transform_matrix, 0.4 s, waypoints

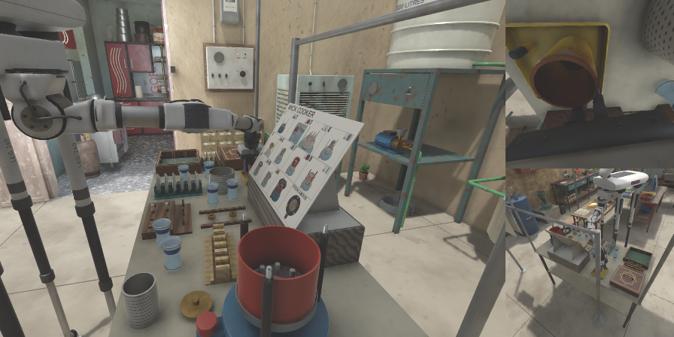R 639 570 52, -16 21 -97, -80 -60 0, 12. Base. Camera 854 -536 471, -16 92 -35, 98 18 2
matrix: 0.580 -0.799 -0.158 0.639 -0.772 -0.601 0.208 0.570 -0.261 0.002 -0.965 0.052; gripper: 0.012
base: 0.000 0.000 0.000

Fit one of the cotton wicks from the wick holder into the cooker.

matrix: 0.581 -0.799 -0.155 0.639 -0.772 -0.601 0.207 0.570 -0.258 -0.001 -0.966 0.062; gripper: 0.020
